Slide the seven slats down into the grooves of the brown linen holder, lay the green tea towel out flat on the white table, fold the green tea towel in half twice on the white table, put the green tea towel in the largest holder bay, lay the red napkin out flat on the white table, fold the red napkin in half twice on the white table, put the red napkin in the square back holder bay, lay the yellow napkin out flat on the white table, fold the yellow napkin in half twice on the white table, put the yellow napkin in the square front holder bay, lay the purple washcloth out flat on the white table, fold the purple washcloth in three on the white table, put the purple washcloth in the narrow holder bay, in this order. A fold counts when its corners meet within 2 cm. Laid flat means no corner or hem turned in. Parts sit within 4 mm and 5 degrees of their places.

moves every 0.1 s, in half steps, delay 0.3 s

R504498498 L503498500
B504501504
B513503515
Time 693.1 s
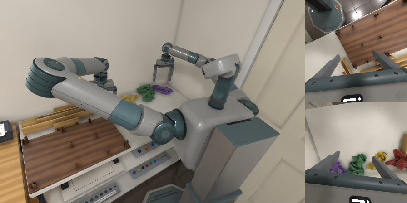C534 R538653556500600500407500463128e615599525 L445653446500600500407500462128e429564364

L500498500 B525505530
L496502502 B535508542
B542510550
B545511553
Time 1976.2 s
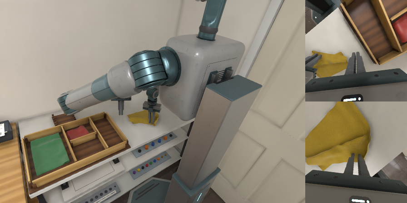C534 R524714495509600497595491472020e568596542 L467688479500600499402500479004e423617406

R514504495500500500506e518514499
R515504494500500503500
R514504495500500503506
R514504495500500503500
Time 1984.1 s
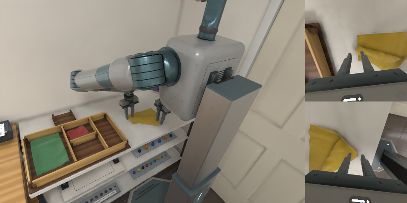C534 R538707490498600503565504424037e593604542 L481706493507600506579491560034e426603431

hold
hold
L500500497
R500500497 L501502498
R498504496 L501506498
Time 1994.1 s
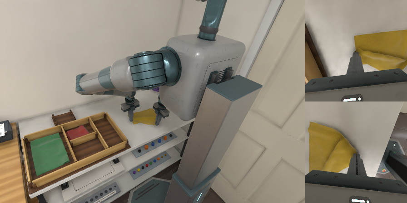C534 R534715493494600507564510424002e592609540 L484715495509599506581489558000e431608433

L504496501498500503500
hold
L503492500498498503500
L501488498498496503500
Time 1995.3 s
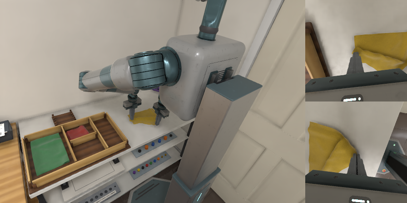C534 R534715493494600507564509424002e592609540 L485711496502600502578497562000e434606437

hold
L500498497500500500500
hold
hold
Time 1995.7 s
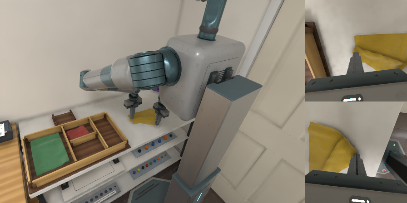C534 R534715493494600507564509424002e592609540 L486709496500600501577500564000e434605439

R500496500502500501500 L497494498500498500500
R499490502504500501500 L494490495500494500500
R500476503506502499500 L489482492500488500500
R499464504507502500500 L484474488500482500500
R498456506506502502500 L481468485498478499500
R498456509505502504500e505474514 L477466485498476499500
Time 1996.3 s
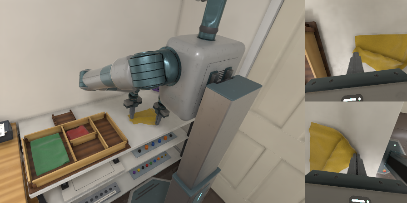C534 R534714493493599508564510424002e593609540 L485709496500600501576500564000e434604439

R496456515502504507500e513470515 L477468485498474499500
R495456519498504509500 L477470487500474500500
R494458521494504511500 L478472489500470500500
R496462522492506511500 L482474491500468500500
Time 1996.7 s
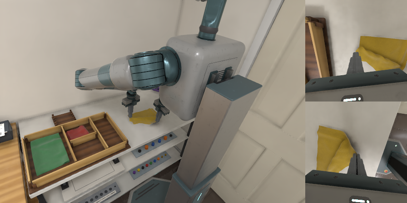C534 R534707495492599511563514423002e593606541 L482703494500600500567500574000e430603436

R493464525487508513500 L483478489500464500500
R493468530485510513500 L484482488500462500500
R491472531480510513500 L486482489500460500500
R491474531477510513500 L486482489500460500500
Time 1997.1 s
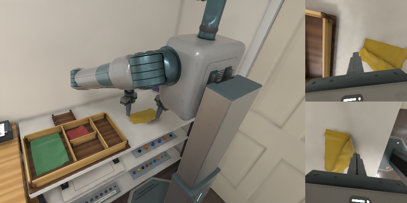C534 R533701498486599508560515421002e598601544 L478699492500600500553500585000e426601432

R490476533476512512500 L486482489500462500500
R492478534474512511500 L486482489500462500500
R490482536474514511500 L486482489500462500500
R491486538474516508500 L486484489500464500500
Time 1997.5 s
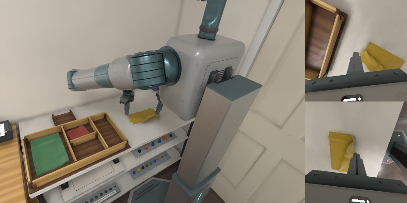C534 R531696504480598498554510416002e608594546 L475696490500600500532500595000e424601429

R489490537474516508500 L489486492500472500500
R488490539474516505500 L492490494500480500500
R488494539472516504500 L495494496500488500500
R490498540473518502500e495482506
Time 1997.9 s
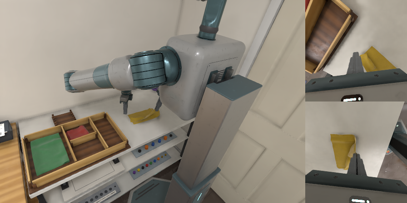C534 R530694510474595485547499412002e615588548 L473693489500600501511499599000e422601426

R490502540473518499500
R491504538472518497500
R489506537472518494500
R488510536473518492500
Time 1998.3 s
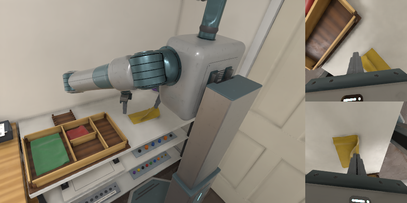C534 R528693516471592474539487409002e617584549 L472693489500600500504499600000e421601425

R489514534473520489500
R491518531474520488500
R491520531475520486500
R492520527478518486500
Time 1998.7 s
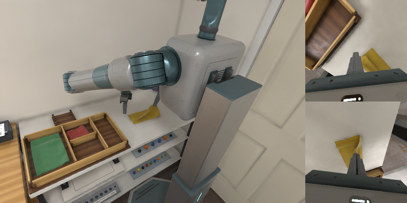C534 R526695523470588463529471409002e615585549 L472693489500600500504500600000e421601425

R491516521483514489500
R495510514489510492500
R497504508494506495500
hold
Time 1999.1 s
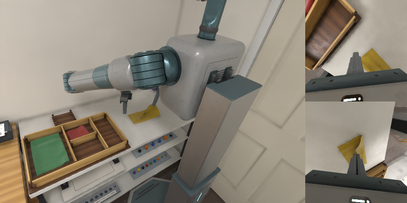C534 R525698529472584453516456412002e611590547 L472693489500600500504500600000e421601425

hold
hold
R500500500498502499500 L505500496500496500500
R500504503498504496500 L512502497500490500500
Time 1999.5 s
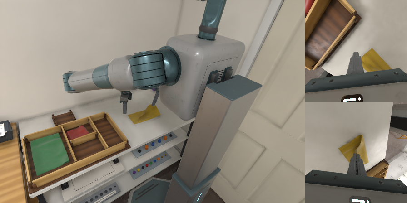C534 R524700531473582450510450414002e608593547 L472693489500600500504500600000e421601425

R498510509496506492500 L526506499500480500500e515510514
R497514513493508490500 L534510501500472500500
R496518515491508488500 L543512503500466500500
R495518516491508488500 L548512504500462500500
R498520516493508490500 L550512503502460501500
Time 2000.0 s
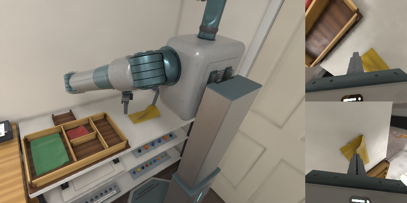C534 R524701532474582449507449414002e607593547 L475693489500600500497500600000e422602425

R497520513493508490500 L552512502502460501500
R500520513493508490500e460520492 L550514500500460500500
R500520510493508492500e460520492 L550514500500460500514
R500520510493506492500 L546516502500462500506
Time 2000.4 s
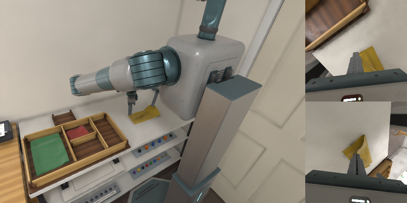C534 R524705535477581446499444417002e602597546 L483696490500600500475500597000e427607428

R500520507495506494500 L543518503500464500500
R501518506496506492500 L535522504500466500500
R502516504 L526526505500468500500
R500512503499504494500 L518530506502472501500
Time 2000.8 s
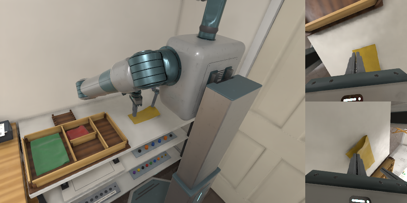C534 R524708537478579443494441420002e597600544 L490698491500600500456500590003e433613430

R500508500 L512530507502476501500
R500504500500502497500 L506526505502482501500
L506518502500486500500
L503510500
